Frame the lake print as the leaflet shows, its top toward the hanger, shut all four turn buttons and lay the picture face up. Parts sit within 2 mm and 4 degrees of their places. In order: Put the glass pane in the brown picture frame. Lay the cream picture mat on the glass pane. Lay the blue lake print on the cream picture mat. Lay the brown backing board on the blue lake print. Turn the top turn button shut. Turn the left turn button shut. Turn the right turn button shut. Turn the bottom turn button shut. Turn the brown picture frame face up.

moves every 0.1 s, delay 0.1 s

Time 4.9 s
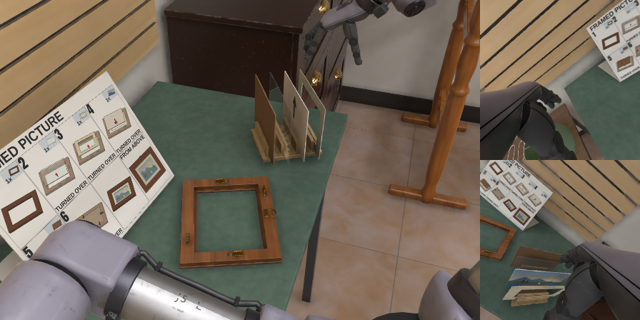C539 R551637517500600500405500532096t515488623i526605624m505606625r484606622l460602603e650560501 L432637319500600500595500467096t515512623i526395624m505394625r484394622l460398603e533604303

hold
R499500500t500503501i500497501m500496500r500496500l501497501
R497501501500498500500t500507501i499493501m500493500r501493500l501495503
R494502501500497500500t500510501i499490501m500490500r501491500l501493503
R492503501500496500500t500511500i499490500m500490500r501490500l501495503
R490504501500494500500t500510500i499491500m500489500r501490500l501495502
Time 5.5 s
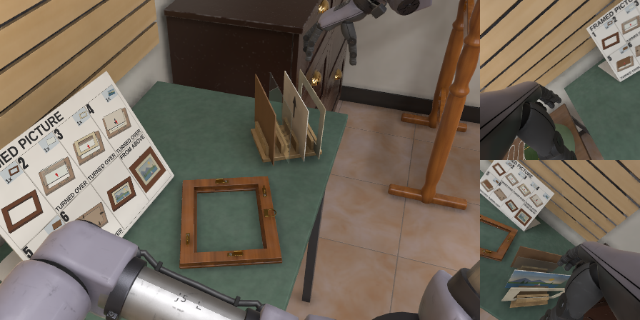C539 R549638517500600500404500530085t515497624i525596626m505597625r485597622l462596606e651566499 L432637319500600500595500467096t515512623i526395624m505394625r484394622l460398603e533604303

R487505503500493500500t500510500i499491500m500489500r501489500l501494502
R485505503500493500500t500510500i499490500m500489500r501490500l502492502
R485505501500492500500t500511500i499490500m500490500r501490500l502491501
R486505501501492500500t500511500i499490500m500490500r501490500l502490501
R486505503501493500500t500510500i499490500m500489500r501489500l502490500
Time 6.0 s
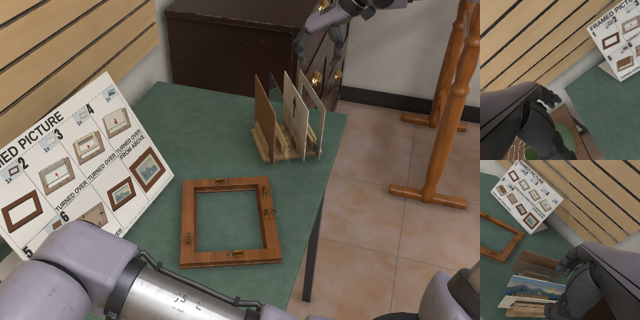C539 R542641518500600500401500516052t515513624i523580626m505580625r486580622l464583609e644582492 L432637319500600500595500467096t515512623i526395624m505394625r484394622l460398603e533604303

R486505503500493500500t500509500i499489500m500489500r501489500l502490500
R486505503500492500500t500509500i499494500m500495500r500495500l502490500
R486505503500493500500t500503500i499494500m500495500r500495500l501495500
R486505503500493500500t500503500m500496500r500496500l501495500
R487505503500493500500t500501500m500499500
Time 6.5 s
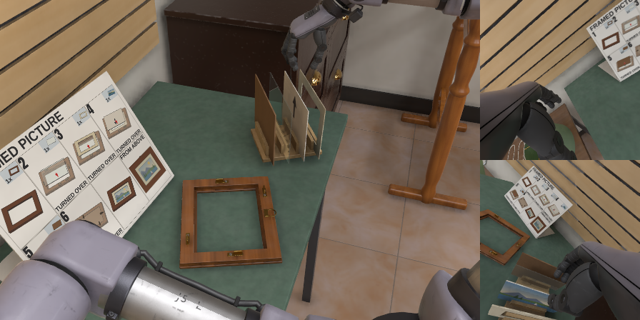C539 R534644520500600500400500502027t515525624i522567626m505568625r487568622l467570609e633592488 L432637319500600500595500467096t515512623i526395624m505394625r484394622l460398603e533604303

R486505503500493500500t500508498i500495498m500498499l501497500
R486506503500493500500t500501500i500500499m500499500l500499500
R486506502501492500500t500502500i500499500m500499500
R486507502501492500500t500505499i500498500m500499500
R486507503500493500500t500500501i500501500m500500501
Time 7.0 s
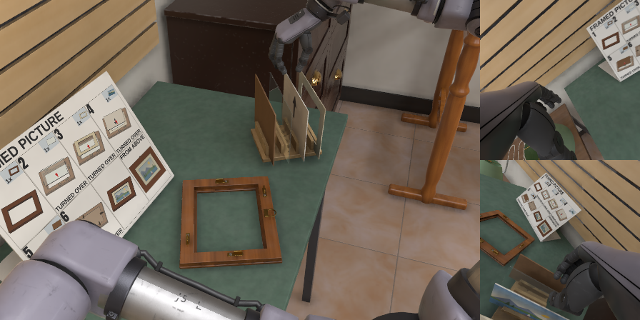C539 R526647521500600500401500487021t515529624i522564625m505565625r488566622l468567609e620597485 L432637319500600500595500467096t515512623i526395624m505394625r484394622l460398603e533604303

R488509502500495500500t500498500m500501500
R492512501500496500500t500497501m500501500
R496514500
R498513501500499500500
R499512500
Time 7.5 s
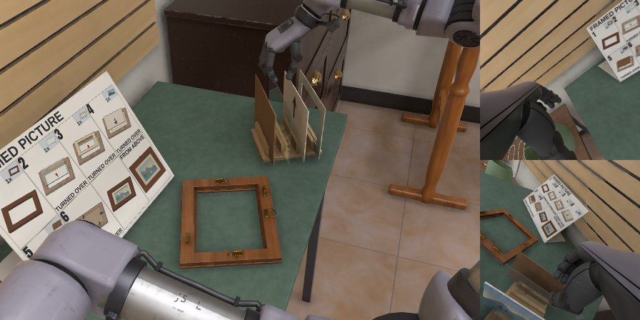C539 R521653522500600500402500479022t515528625i522565625m505566625r488566622l468567609e610600482 L432637319500600500595500467096t515512623i526395624m505394625r484394622l460398603e533604303

R500509500
R501505500
hold
R500500500
hold
Rt500501500i500501501m500499500r500499500
R500501500t500505500i500498501m500496500r500496500l501496500
R500502500i500495500m500495500r500495500l501495500
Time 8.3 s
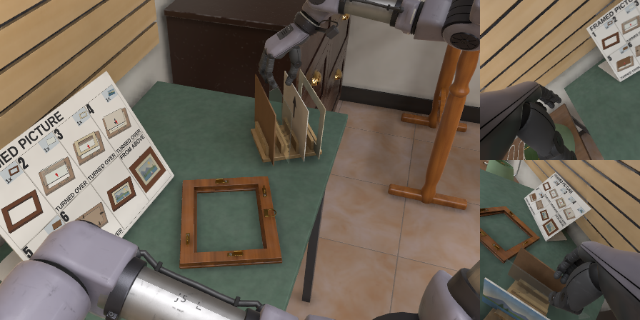C539 R521656522500600500402500479022t515529625i522566625m505566625r488565622l468567609e608601481 L432637319500600500595500467096t515512623i526395624m505394625r484394622l460398603e533604303

R499504499t500502499i500498499m500499499l501495500
R500505499t500508497i500495498m500498499
R500506500t500501500i500498500m500498500
R500506500t500505499i500497500m500498500
R500505500t501512496i500494498m500497499
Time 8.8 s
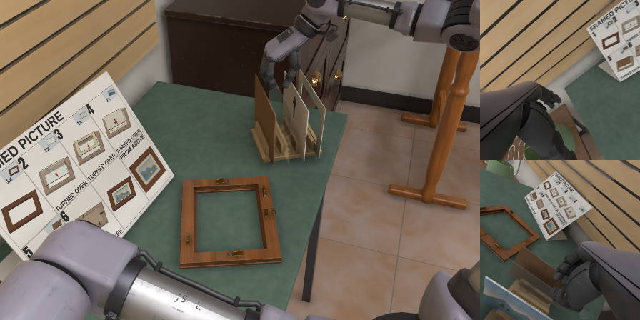C539 R521659522500600500402500479009t515536623i522560625m505561625r488561622l469561609e608601480 L432637319500600500595500467096t515512623i526395624m505394625r484394622l460398603e533604303

R501505500t502519493i499490497m500495498
R501505500t501510496i500495498m500497499
R500505500t499488504i500504502m500502501
R500505500m500503502
R500506500t500489504
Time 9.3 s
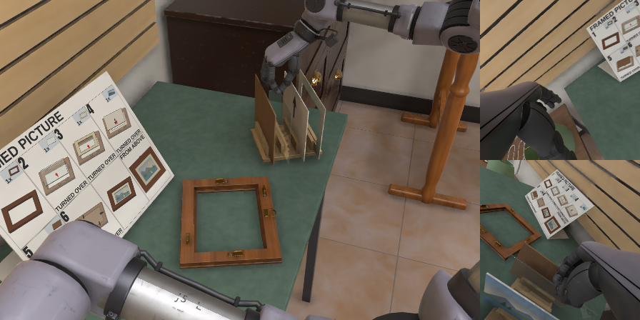C539 R521661521500600500402500479000t515545621i521557624m505557624r488560622l469561609e607602480 L432637319500600500595500467096t515512623i526395624m505394625r484394622l460398603e533604303

R500506500
R500505500
R500505499
R500505499
R500503500
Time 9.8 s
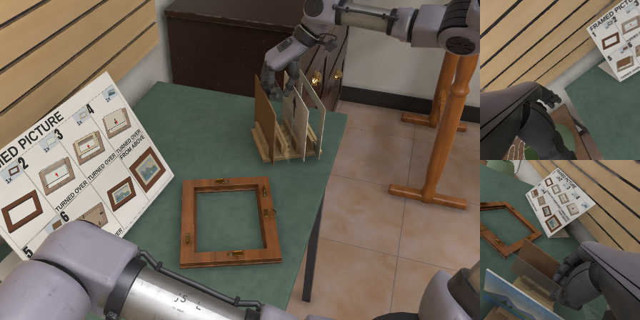C539 R521664521500600500402500479011t515534625i522559625m505560625r488560622l469561609e606602479 L432637319500600500595500467096t515512623i526395624m505394625r484394622l460398603e533604303

hold
hold
R500501500501500500500t500503500i500499500m500499500r500499500l500499500
Rt500507500i500495500m500495500r500495500l501496500
Rm500495500l501495500
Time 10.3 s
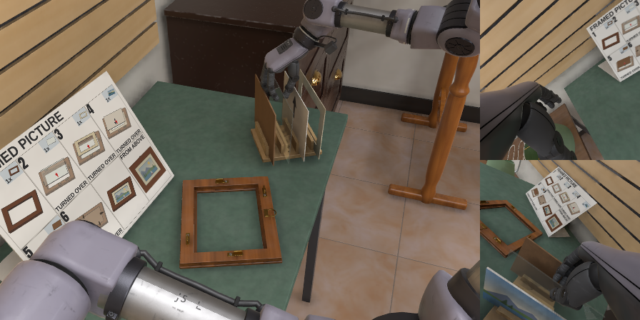C539 R521666521500600500402500479009t515535625i521559625m505559625r488560622l469560609e605602478 L432637319500600500595500467096t515512623i526395624m505394625r484394622l460398603e533604303

R500501500t500507500i499494500m500495500r500494500l501495500
Ri500495500m500495500r500494500l501495500
Rt501510496i500496498m500498498r501494500l501495500
Rt502519492i499493496m500497497r500497499
Rt503526488i499490495m500496497r500495498
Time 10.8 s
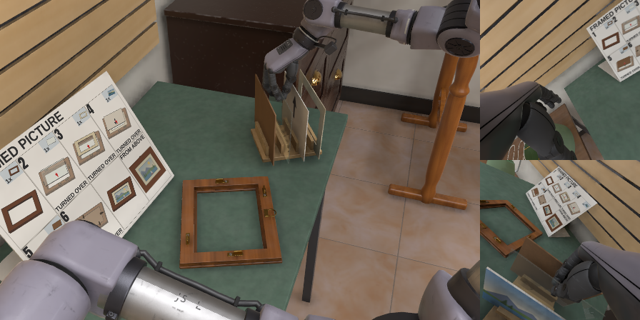C539 R521666521500600501402500479000t515540625i521553625m505554625r489553623l471553610e605603478 L432637319500600500595500467096t515512623i526395624m505394625r484394622l460398603e533604303

R500500500t503524489l500497499
hold
hold
R500498500
R500496501l500498499
R500493501
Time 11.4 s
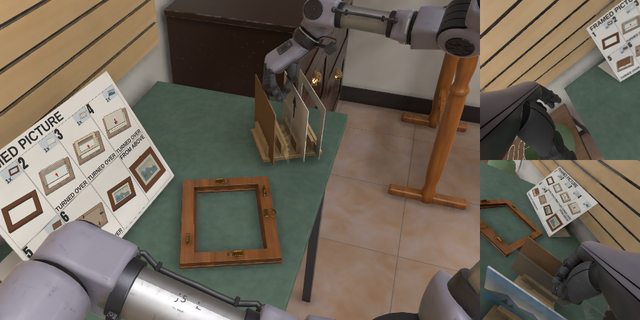C539 R521666521500600501402501478000t515541624i521553625m505554625r489553623l471552609e606603478 L432637319500600500595500467096t515512623i526395624m505394625r484394622l460398603e533604303

R500491501
R500489500499500501500
R499485500
R499485501l500499500
R499486501500501500500
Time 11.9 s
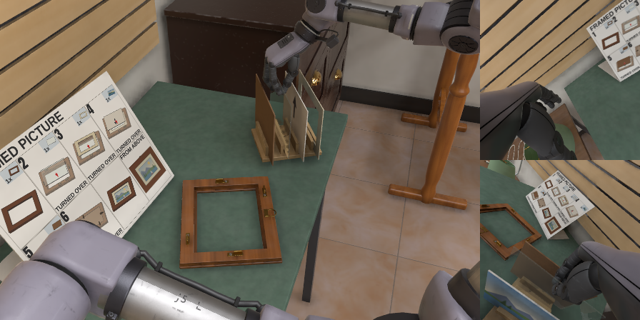C539 R522661521500600500402500478000t515541624i521554625m505554625r489553623l471552609e608602480 L432637319500600500595500467096t515512623i526395624m505394625r484394622l460398603e533604303

R500489500
R500491500
R500493500
R499495500499500500500
R500497500i499487494r500496498l500499500
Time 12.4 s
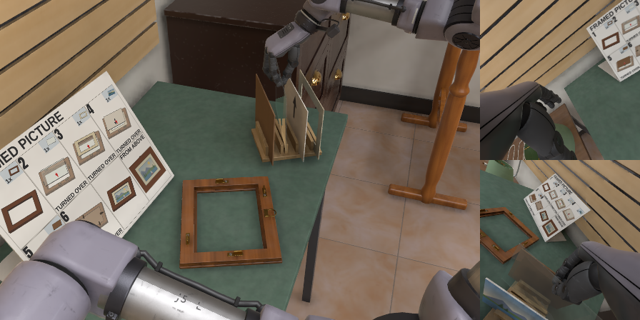C539 R521655522500600500402500479000t515542624i521555625m505554625r489551622l471551609e610600482 L432637319500600500595500467096t515512623i526395624m505394625r484394622l460398603e533604303

hold
hold
hold
R499495501
R499490501t503521491
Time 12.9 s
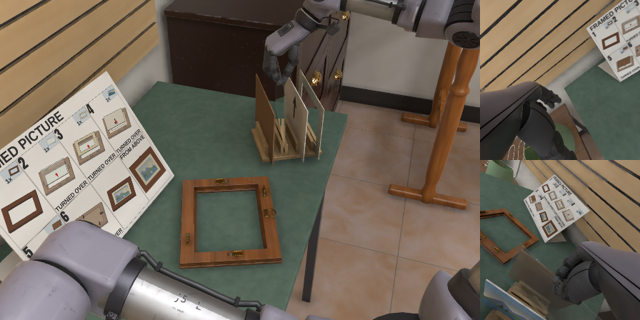C539 R521654521500600499402499479000t515542624i521555625m505554625r489551622l471550609e610600482 L432637319500600500595500467096t515512623i526395624m505394625r484394622l460398603e533604303

R499483501
R500479500
R500474500501500500500
R500470500
R500467499
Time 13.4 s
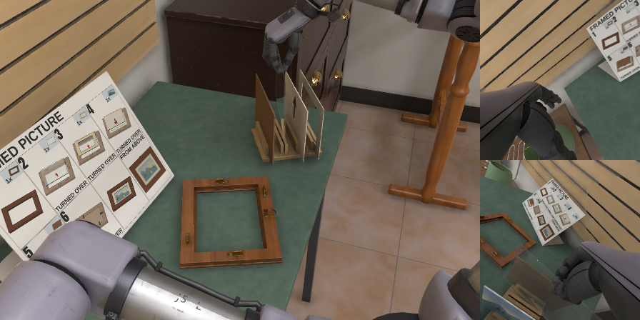C539 R521645522500600500402500479000t516542624i521555625m505553625r489551622l471550609e612598485 L432637319500600500595500467096t515512623i526395624m505394625r484394622l460398603e533604303

R500466499
R500466500
R499468499
R496476493500500502500
R494484486500500504500
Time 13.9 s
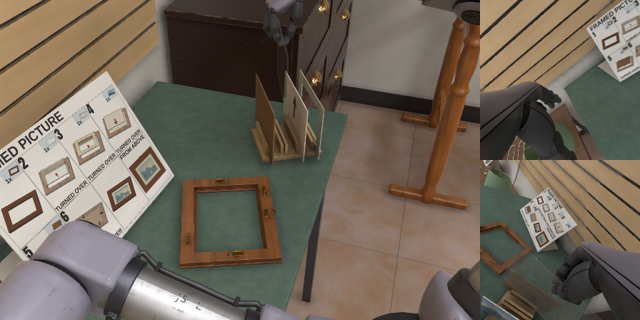C539 R521627521500600500402500479000t516542624i521555625m505553625r489551622l471550609e615592491 L432637319500600500595500467096t515512623i526395624m505394625r484394622l460398603e533604303

R491493479499500506500
R488499473499500507500
R488503470500500507500
R489503470500500508500
R489504469499500508500m500497499
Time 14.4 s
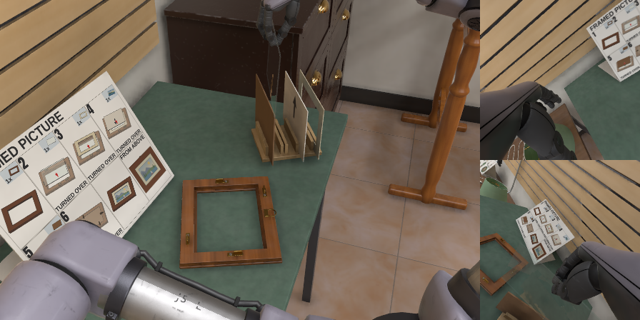C539 R516623509489599500403489479000t516542624i521555625m505553625r489551622l471550609e618595487 L432637319500600500595500467096t515512623i526395624m505394625r484394622l460398603e533604303

R488505469499500508500
R489506471500499508500
R490509471500499508500
R492513474499500507500
R492517476499500506500
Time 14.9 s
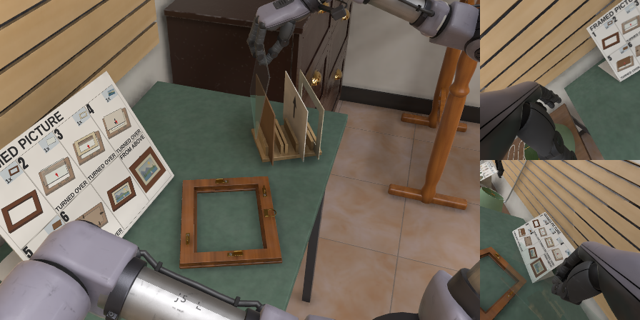C539 R509627492474597499406474479000t516542624i521555625m505553625r489551622l471550609e618606474 L432637319500600500595500467096t515512623i526395624m505394625r484394622l460398603e533604303

R491519476500500506500
R491520476500500506500
R491521477500500506500
R491521478500500507500
R491521477499500507500
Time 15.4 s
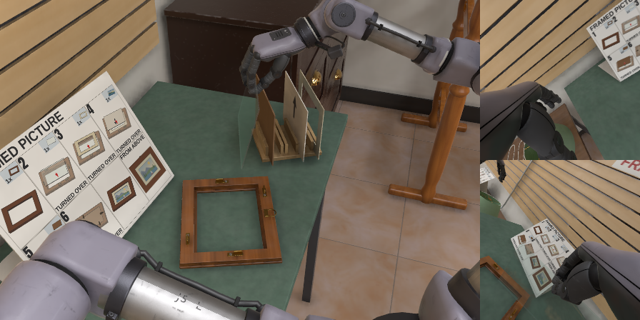C539 R504637479463593498409464479000t516542624i521555625m505553625r489551622l471550609e617615456 L432637319500600500595500467096t515512623i526395624m505394625r484394622l460398603e533604303

R492520477499500506500
R493520478500500506500
R493520479500500506500
R492519478500500506500
R491519477500500506500
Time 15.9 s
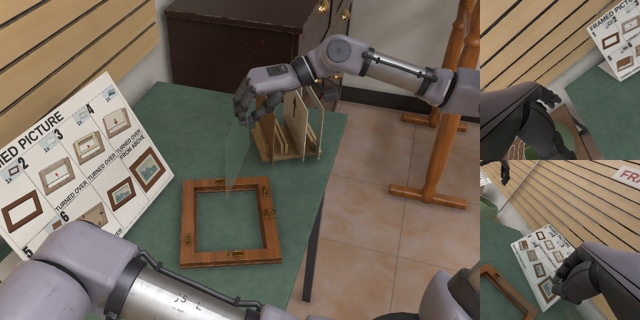C539 R499649466452588498414453479000t516542624i521555625m505553625r489551622l471550609e616619440 L432637319500600500595500467096t515512623i526395624m505394625r484394622l460398603e533604303

R491520476499500506500
R492520476499500506500
R493518479500500506500
R493515484500500505500
R495511489
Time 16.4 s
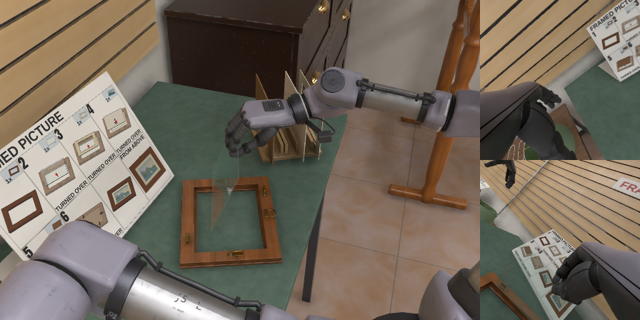C539 R494660454443582497420443480000t516542624i521555625m505553625r489551622l471550609e613620429 L432637319500600500595500467096t515512623i526395624m505394625r484394622l460398603e533604303

R496506492500500502500
hold
hold
R500499501t501520491r500496498
hold
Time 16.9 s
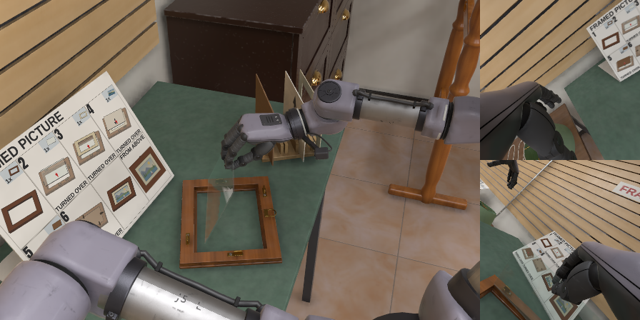C539 R492663450440580497422441480000t516542624i521555625m505553625r489551622l471550609e612620427 L432637319500600500595500467096t515512623i526395624m505394625r484394622l460398603e533604303

R500500500
R498500500
R496501500500499501500
R494502500
R493503500500498500500
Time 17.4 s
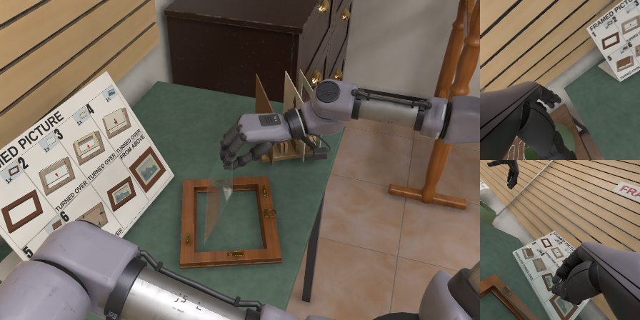C539 R492663450440580497422441479000t515542624i521555625m505553625r489551621l471550609e611620427 L432637319500600500595500467096t515512623i526395624m505394625r484394622l460398603e533604303

R492504500
R491506500500498500500
R492506500500498501500
R494505499
R495504499500499500500
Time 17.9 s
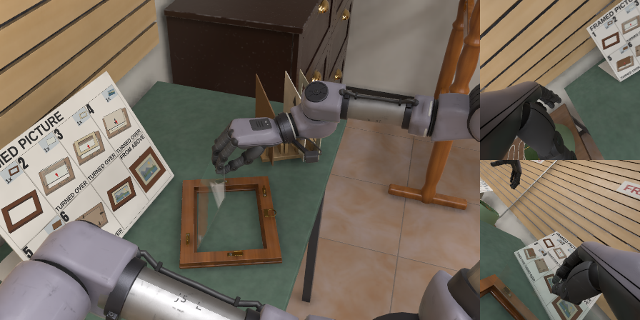C539 R487666450440580495423440477000t515542624i521555625m505553625r489551621l471550609e606619430 L432637319500600500595500467096t515512623i526395624m505394625r484394622l460398603e533604303

R496502499
hold
R500500500
hold
hold
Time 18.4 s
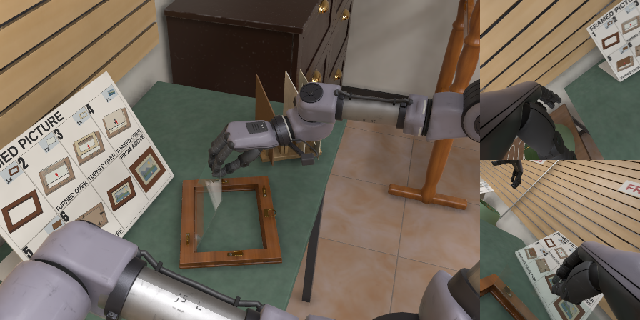C539 R486668449440580494423440476000t515542624i521555625m505553625r489551621l471550609e604619431 L432637319500600500595500467096t515512623i526395624m505394625r484394622l460398603e533604303

hold
R500500500
R501501500500499501500
R501502500
R502503501500500501500
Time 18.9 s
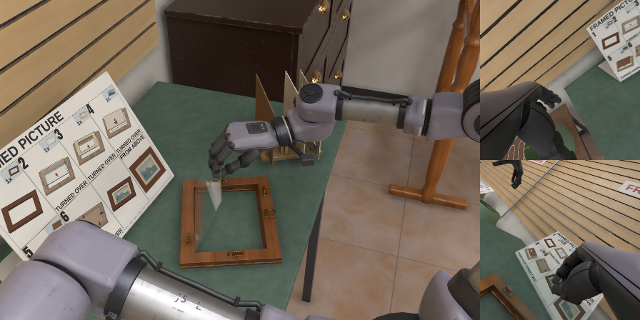C539 R486668449439579494424440475000t515542624i521555625m505553625r489551621l471550609e604619431 L432637319500600500595500467096t515512623i526395624m505394625r484394622l460398603e533604303

R502505501500500502500
R503506501500500502500
R502504500500500502500
R501503499
R500503499
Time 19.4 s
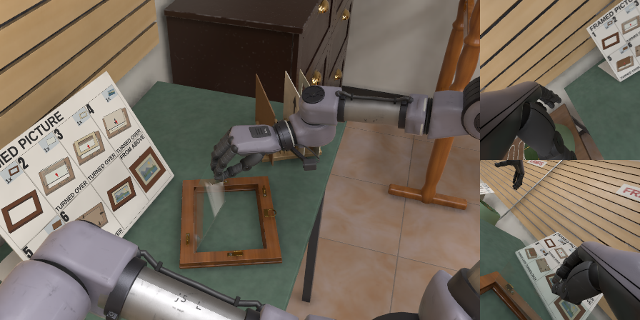C539 R487670450437577494426438475000t515542624i521556625m505553625r489550621l471550609e605619433 L432637319500600500595500467096t515512623i526395624m505394625r484394622l460398603e533604303

R500499499
R499499499t501519493i499485494
hold
hold
hold
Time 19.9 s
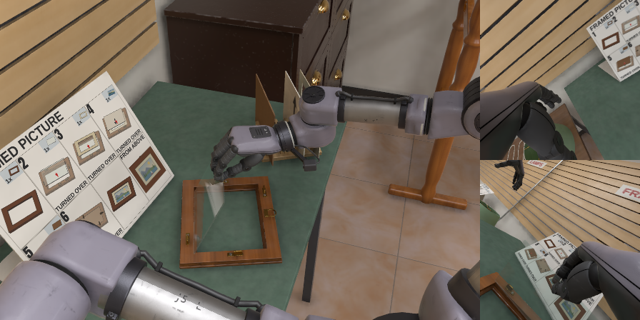C539 R487670449437577494426438475000t516543624i521556625m505554625r489550621l471550609e605619433 L432637319500600500595500467096t515512623i526395624m505394625r484394622l460398603e533604303

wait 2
R500500500501499500500
hold
R500499500500499501500
R500499501500499501500
R501498502501499501500
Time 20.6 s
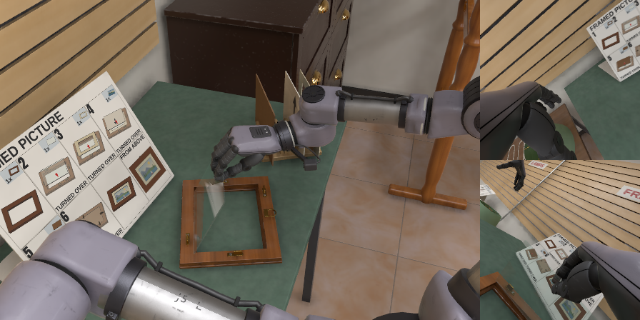C539 R487670449437577493426437474000t516543624i521556626m505554625r489550621l471550609e605619434 L432637319500600500595500467096t515512623i526395624m505394625r484394622l460398603e533604303

R501498503
R501500503501500500500
R500500502
R500499502501500501500
hold
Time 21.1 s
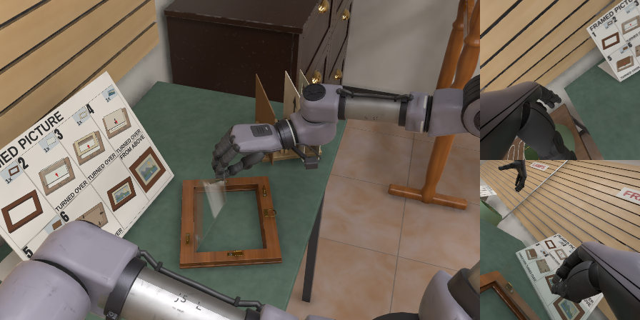C539 R487670450436577494427437473000t516543624i521556626m505554625r489550621l471550609e605619435 L432637319500600500595500467096t515512623i526395624m505394625r484394622l460398603e533604303

hold
R500500500
hold
hold
R501501500501501500500
R502502499501502500500
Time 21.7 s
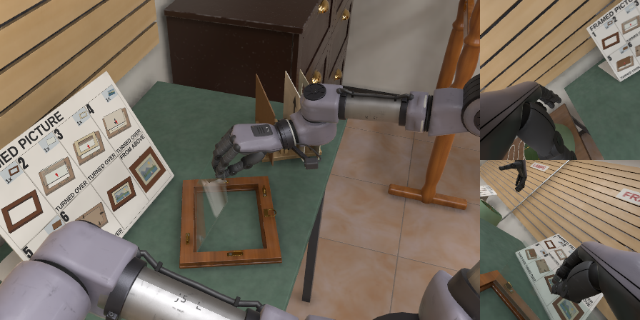C539 R487670451436576494427437472000t515542624i521556626m505554625r489551622l471550609e606619435 L432637319500600500595500467096t515512623i526395624m505394625r484394622l460398603e533604303

R503504497501502501500
R504505497501502501500
R504504498501502500500
R502503498501502500500t501515494i499488495m500498499r500497498
R500501498t500505499i500496499m500499500r500499500
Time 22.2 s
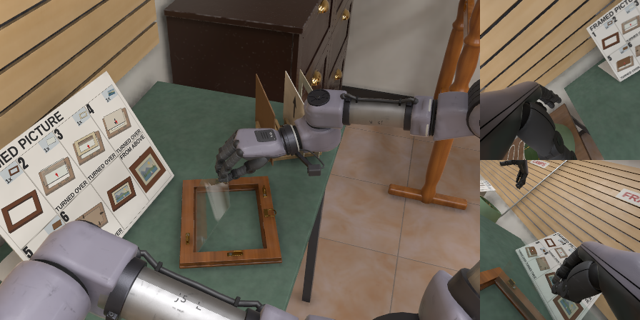C539 R489672450435576498427437474000t515542624i521556625m505554625r489551622l471550609e607619433 L432637319500600500595500467096t515512623i526395624m505394625r484394622l460398603e533604303

R499499498t500499500i500501500m500501500r500501500
R500499499500500499500l500501500
R501500500t500501500i500499500m500499500r500499500l500501500
R502501500499501499500i500499500m500500499r500499500
R503502500t500500499i500501500m500502500r500502500l500502500
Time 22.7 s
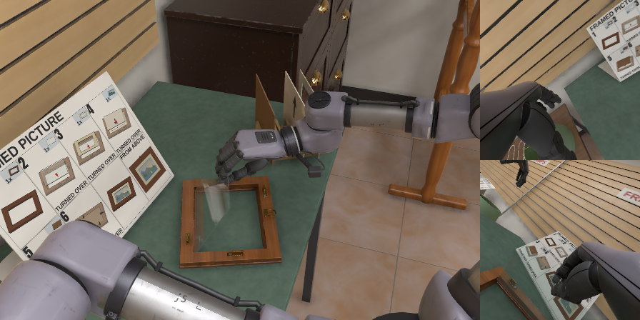C539 R489672449436577499426438474001t515540625i521557626m505554625r489551622l471551609e608619431 L432637319500600500595500467096t515512623i526395624m505394625r484394622l460398603e533604303

R503503500499501499500t500496499i501505499m500505500r499506500l499505500
R504503500499501498500t500498498i500501499m500501500r500503500l499502500
R504503500t500495499i500503500m500503500r500504500l499504500
R504503500499501498500t500496499r500504500l499505500
R505504501499501498500t500493499i500505500m500506500r499507500l498508500
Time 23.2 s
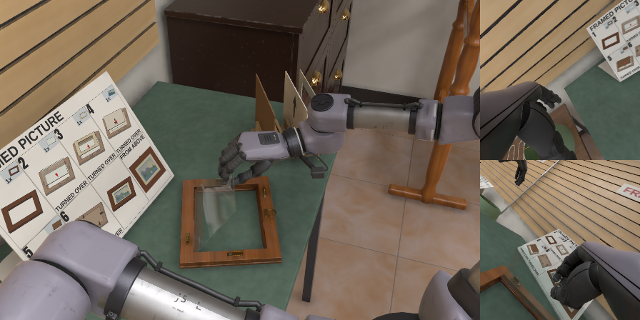C539 R491674449438578498424439477008t515536624i522559625m505557625r488556622l470555609e609620431 L432637319500600500595500467096t515512623i526395624m505394625r484394622l460398603e533604303

R505505500499501498500i500503500m500504500r500505500
R505506500498501498500t499493500i501505500m500506500r499506500l499507500
R505506500498501498500t499495500i500504500
R505507501499501498500t499493500i501507500m500506500r499506500l499506500
R505507500499501498500t500491500i501508500m500508500r499508500l498508500
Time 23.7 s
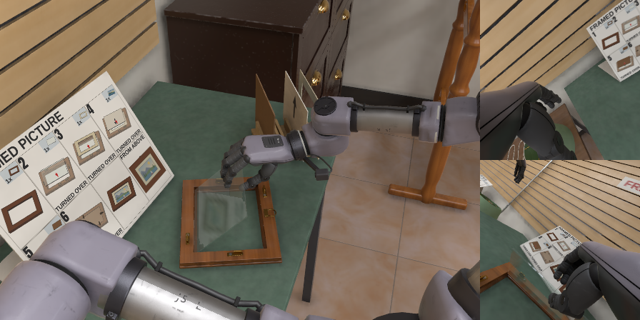C539 R494677449441581497421442480026t515525624i522566625m505565625r488565622l468565609e610620430 L432637319500600500595500467096t515512623i526395624m505394625r484394622l460398603e533604303

R503504500t500490500i501508500m500508500r499509500l498508500
Ri500504500
Ri500501500
Rt500501500
Rt500503500
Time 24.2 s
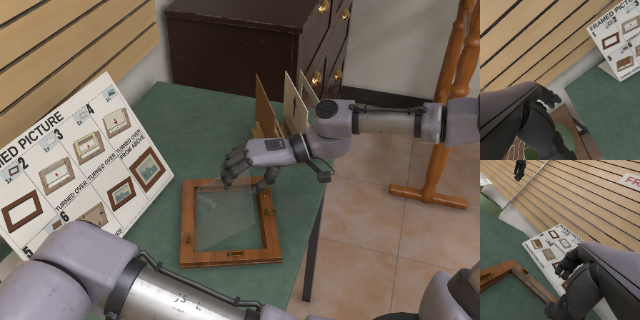C539 R496679449442582497420443482047t515513624i523575625m505575625r487575622l466575609e611620430 L432637319500600500595500467096t515512623i526395624m505394625r484394622l460398603e533604303

R500501500500500499500t500504500
R502503501500501497500t500505500
R503506501499501496500t500505501
R504508501499501496500t500505501
R503508501499501496500
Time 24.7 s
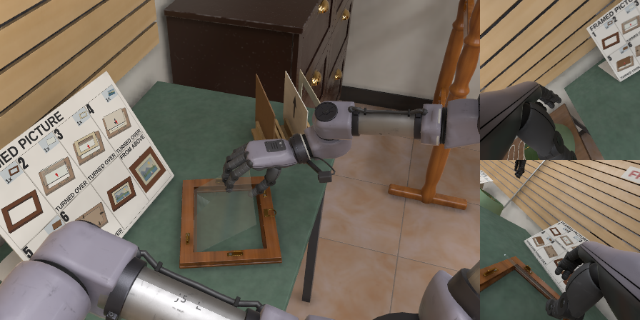C539 R497681450446584497417446483043t515517624i523575625m505575625r487575622l466575609e611620429 L432637319500600500595500467096t515512623i526395624m505394625r484394622l460398603e533604303

R502509501499501495500t500503500
R501509501499501495500
R501509500499501495500
R502509500500501495500
R502509500500502495500t500502499
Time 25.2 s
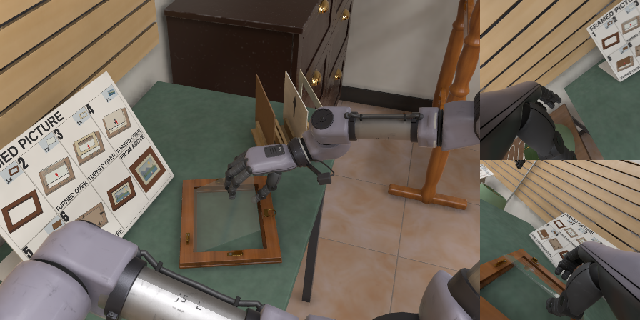C539 R499686450454589496413454485041t515519625i523575625m505575625r487575622l466575609e609620428 L432637319500600500595500467096t515512623i526395624m505394625r484394622l460398603e533604303

R502509501499502495500
R502510501499501496500
R501508500499501496500t500502500
R501507500500501496500
R500505500500500497500
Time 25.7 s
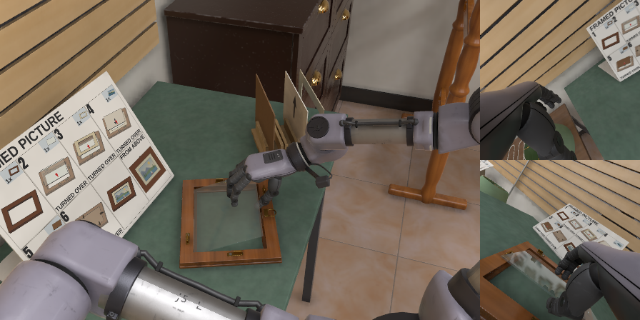C539 R500691450461592496409461488040t515520624i523575625m505575625r487575622l466575609e606619428 L432637319500600500595500467096t515512623i526395624m505394625r484394622l460398603e533604303

R499503501
hold
R500500500500501500500t500501500
R500500500
hold
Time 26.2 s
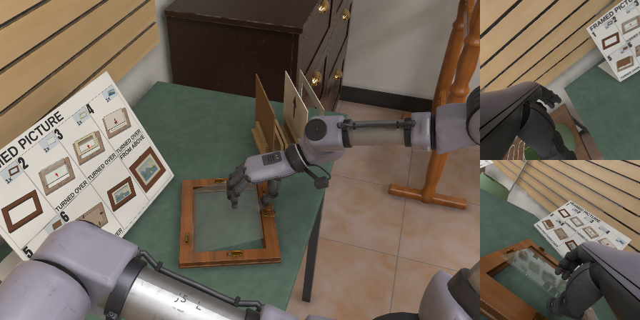C539 R500692451463593496408463489040t515520624i523575625m505575625r487575622l466575609e605619428 L432637319500600500595500467096t515512623i526395624m505394625r484394622l460398603e533604303

hold
R500500500
R501500499
R502501499
R503501500
R504501500
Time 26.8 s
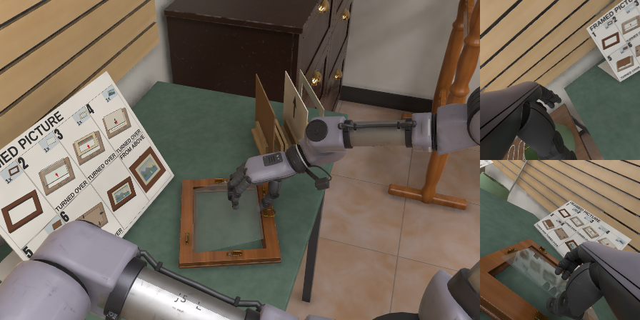C539 R501693450463593496408463489040t515520624i523575625m505575625r487575622l466575609e605619427 L432637319500600500595500467096t515512623i526395624m505394625r484394622l460398603e533604303

R504501500
R504501501
R504501501
R505501500
R505500500t500500501
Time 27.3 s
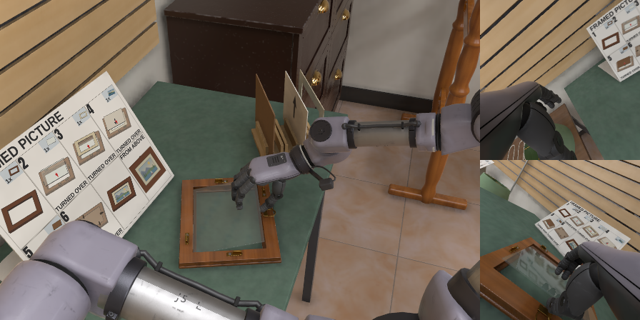C539 R503693451463593496408463489040t515520624i523575625m505575625r487575622l466575609e607619428 L432637319500600500595500467096t515512623i526395624m505394625r484394622l460398603e533604303

R504499500
R503500500t500499500
R503500500
R502500501
hold
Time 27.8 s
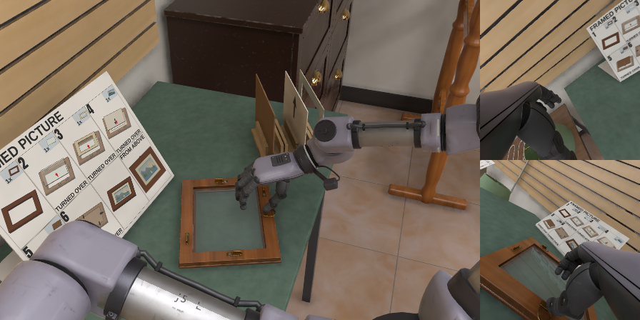C539 R505693451463593496408463489040t515519625i523575625m505575625r487575622l466575609e609620427 L432637319500600500595500467096t515512623i526395624m505394625r484394622l460398603e533604303

R501500500
hold
hold
R501496502500500499500t500502500i500498500m500499500r500498500l500498500
R502490505500499498500t500506500i500495500m500495500r500495500l501494500
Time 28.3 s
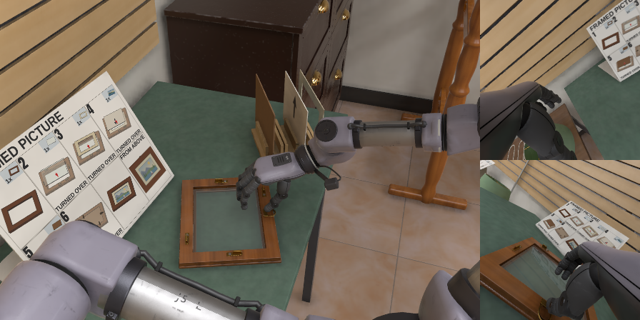C539 R505693451463593496408463489041t515519625i523575625m505575625r487575622l466575609e610620427 L432637319500600500595500467096t515512623i526395624m505394625r484394622l460398603e533604303

R504484508501499497500t500509500i499492500m500492500r501492500l502491500
R504478510501499496500t500511500i499490500m500490500r501490500l502490500
R504473511500499495500t500501500i500498500m500496500r500495500l501496500
R505468514501499494500t501506498i500497499m500498499r500495500l501496500
R507467514501498494500t500501500i500498500m500499500r500499500l500499500
